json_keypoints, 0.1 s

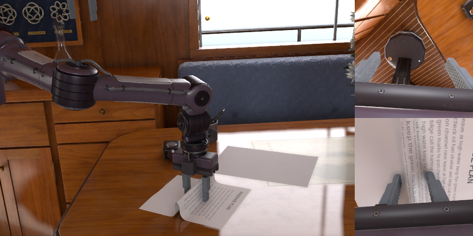R 377 -615 13, 0 0 -100, 29 -96 0, 42. L 437 -73 449, 0 0 -100, 0 -100 0, 110. Camera -375 -1351 595, 65 69 -33, 71 -70 -5
{"right": {"points": [377.1, -614.7, 132.9, 368.3, -585.0, 12.9, 386.5, -644.3, 12.9]}, "left": {"points": [437.7, -72.7, 568.6, 437.4, -137.5, 448.4, 437.3, -7.5, 448.7]}}

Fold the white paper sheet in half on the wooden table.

{"right": {"points": [376.8, -614.4, 130.6, 368.5, -587.1, 10.7, 385.1, -641.2, 10.6]}, "left": {"points": [437.9, -72.9, 568.5, 437.7, -137.9, 448.4, 437.6, -7.9, 448.5]}}
